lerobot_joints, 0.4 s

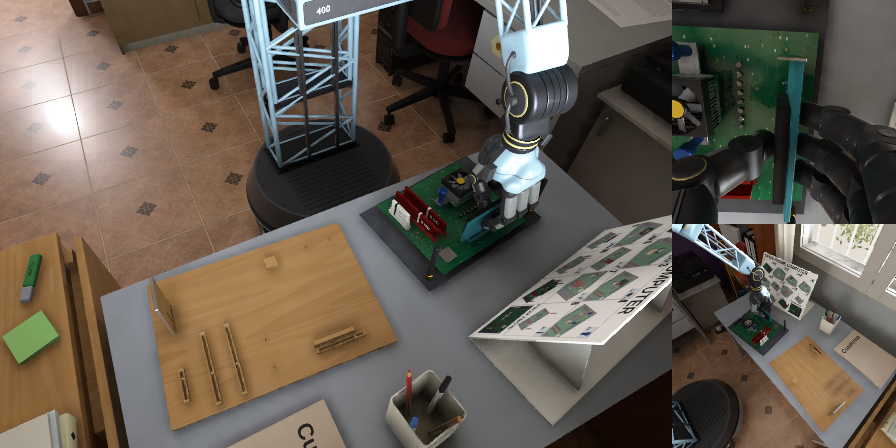R joints -9 47 -9 97 11 37 -13, 763 32 838, 0 0 -100, 99 12 0, 12, tips 0 -18 175, 30 17 178, 0 17 178, -30 17 178. Torso joints 504. Camera 1146 -508 1552, -55 27 -79, 45 89 -1
{"j1.pos": -8.9, "j2.pos": 46.7, "j3.pos": -8.9, "j4.pos": 96.7, "j5.pos": 11.1, "j6.pos": 37.2, "j7.pos": -13.2, "grip.pos": 8, "thumb_x.pos": 0.0, "thumb_y.pos": -18.3, "thumb_z.pos": 175.1, "index_x.pos": 30.3, "index_y.pos": 17.0, "index_z.pos": 177.7, "middle_x.pos": 0.0, "middle_y.pos": 17.0, "middle_z.pos": 177.7, "ring_x.pos": -30.3, "ring_y.pos": 16.8, "ring_z.pos": 178.0, "t1.pos": 504.4}

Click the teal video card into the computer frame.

{"j1.pos": -8.9, "j2.pos": 46.9, "j3.pos": -8.8, "j4.pos": 96.9, "j5.pos": 11.1, "j6.pos": 36.8, "j7.pos": -13.2, "grip.pos": 0, "thumb_x.pos": 0.0, "thumb_y.pos": 4.1, "thumb_z.pos": 164.5, "index_x.pos": 30.3, "index_y.pos": 4.1, "index_z.pos": 172.8, "middle_x.pos": 0.0, "middle_y.pos": 4.0, "middle_z.pos": 172.7, "ring_x.pos": -30.3, "ring_y.pos": 3.0, "ring_z.pos": 172.9, "t1.pos": 504.5}
